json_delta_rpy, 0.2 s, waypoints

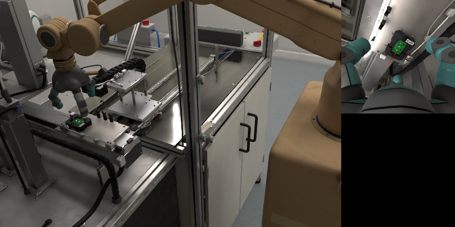R 747 174 201, 0 -5 -100, -1 100 -5, 95, tips 0 -58 120, 50 29 120, -50 29 120. Camera 21 736 702, 48 -69 -55, -85 -53 -8

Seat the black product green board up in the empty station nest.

{"arm": {"position": {"x": -48.7, "y": -6.5, "z": 37.1}, "thumb": {"thumb_x": 0.0, "thumb_y": -0.2, "thumb_z": -0.3}, "index": {"index_x": -0.6, "index_y": 0.2, "index_z": 0.0}, "middle": {"middle_x": 0.0, "middle_y": -0.1, "middle_z": 0.0}}}
